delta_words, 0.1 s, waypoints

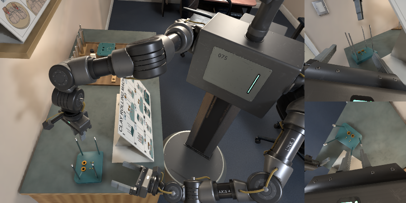R -230 708 407, -3 100 -5, -80 0 59, 28. L -68 799 297, -95 -1 30, 26 50 83, 110. Base. Camera 920, 5 77 64, 100 -7 0

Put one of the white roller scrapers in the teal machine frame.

R left 1 down 8 away 30 ccw 1 L down 1 tipaway 0 B500500500
